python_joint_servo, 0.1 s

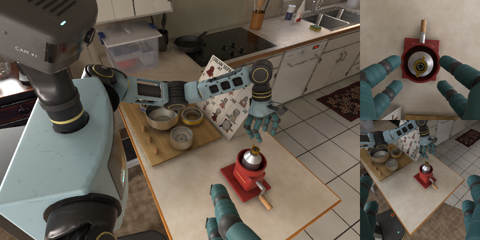R joints 25 86 40 107 -39 97 -106, 309 -298 660, 40 75 -53, 89 -45 4, 112, tips 19 -66 131, 19 66 131, -19 66 131, -19 -66 131. L joints 59 13 -30 74 52 -106 51, 588 96 307, 11 -32 -94, -95 -30 -1, 46, tips 19 31 131, 19 -31 131, -19 -32 131, -19 31 131. Torso joints 899. Base. Camera 198 -347 864, 15 71 -69, 98 -21 0
right.servo_j([0.437, 1.497, 0.691, 1.874, -0.688, 1.686, -1.858])
right.gripper.move(0.112)
right.move_thumb(0.019, -0.066, 0.131)
right.move_index(0.019, 0.066, 0.131)
right.move_middle(-0.019, 0.066, 0.131)
right.move_ring(-0.019, -0.066, 0.131)
left.servo_j([1.025, 0.222, -0.525, 1.292, 0.901, -1.842, 0.897])
left.gripper.move(0.046)
left.move_thumb(0.019, 0.031, 0.131)
left.move_index(0.019, -0.031, 0.131)
left.move_middle(-0.019, -0.032, 0.131)
left.move_ring(-0.019, 0.031, 0.131)
torso.move(0.899)
base.move(0.000, 0.000, 0.000)

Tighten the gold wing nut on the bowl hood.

left.servo_j([1.091, 0.167, -0.658, 1.154, 0.822, -1.877, 0.833])
left.gripper.move(0.045)
left.move_thumb(0.019, 0.031, 0.132)
left.move_index(0.019, -0.031, 0.132)
